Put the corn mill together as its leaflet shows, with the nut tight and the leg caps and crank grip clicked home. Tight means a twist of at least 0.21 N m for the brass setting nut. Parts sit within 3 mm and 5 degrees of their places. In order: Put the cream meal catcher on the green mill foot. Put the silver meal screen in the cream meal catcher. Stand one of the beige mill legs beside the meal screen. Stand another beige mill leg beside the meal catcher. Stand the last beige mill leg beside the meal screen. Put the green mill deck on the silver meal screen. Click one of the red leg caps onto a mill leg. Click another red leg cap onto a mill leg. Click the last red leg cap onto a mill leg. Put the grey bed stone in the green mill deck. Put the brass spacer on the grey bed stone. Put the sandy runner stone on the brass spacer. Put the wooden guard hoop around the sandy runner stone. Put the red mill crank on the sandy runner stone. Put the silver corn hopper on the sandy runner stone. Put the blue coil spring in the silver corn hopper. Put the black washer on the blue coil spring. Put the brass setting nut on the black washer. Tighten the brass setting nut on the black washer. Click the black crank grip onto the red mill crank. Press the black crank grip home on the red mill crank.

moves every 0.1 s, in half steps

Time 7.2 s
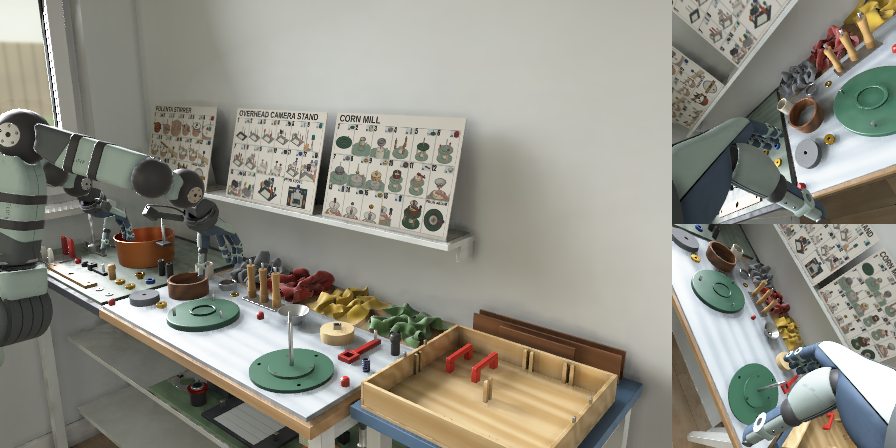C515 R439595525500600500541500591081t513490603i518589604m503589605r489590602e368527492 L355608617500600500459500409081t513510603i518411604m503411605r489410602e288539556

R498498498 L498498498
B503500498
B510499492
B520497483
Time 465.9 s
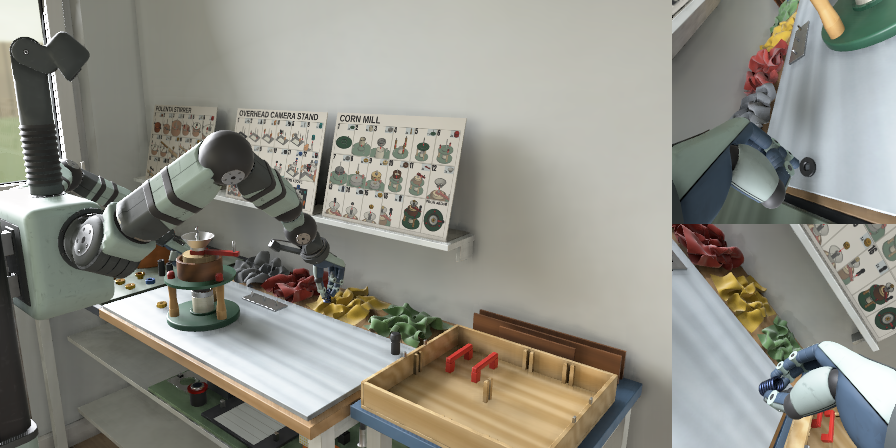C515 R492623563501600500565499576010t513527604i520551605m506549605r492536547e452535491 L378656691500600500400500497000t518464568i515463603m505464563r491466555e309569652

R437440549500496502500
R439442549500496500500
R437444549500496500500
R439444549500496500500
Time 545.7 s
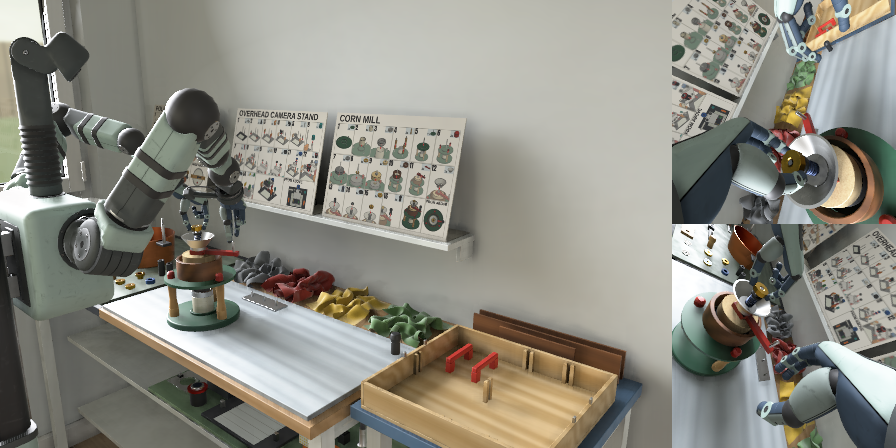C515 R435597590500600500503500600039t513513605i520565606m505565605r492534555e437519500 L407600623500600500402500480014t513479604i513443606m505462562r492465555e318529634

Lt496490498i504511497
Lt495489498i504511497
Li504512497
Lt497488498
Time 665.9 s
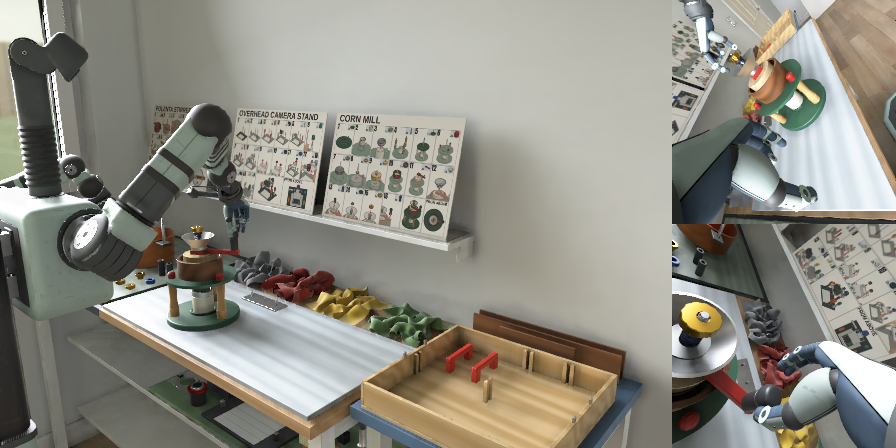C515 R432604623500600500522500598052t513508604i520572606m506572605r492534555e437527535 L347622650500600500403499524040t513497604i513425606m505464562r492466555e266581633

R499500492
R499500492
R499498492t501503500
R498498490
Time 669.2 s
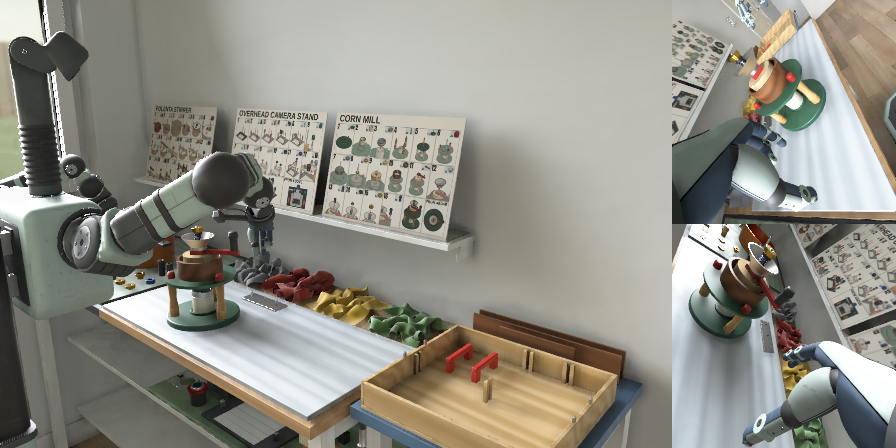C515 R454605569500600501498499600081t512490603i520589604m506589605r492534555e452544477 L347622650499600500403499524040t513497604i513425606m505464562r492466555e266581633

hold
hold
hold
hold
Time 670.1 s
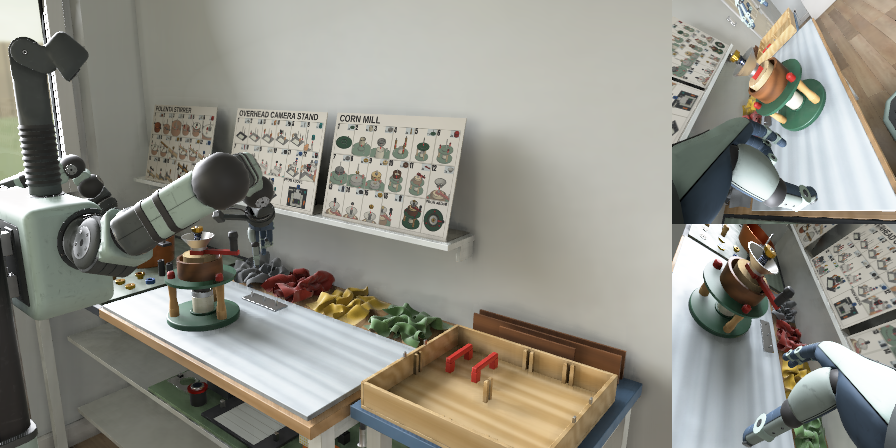C515 R454605570500600500498500600081t512490603i520589604m506589605r492534555e452544477 L347622650500600500403499524040t513497604i513425606m505464562r492466555e266581633

done
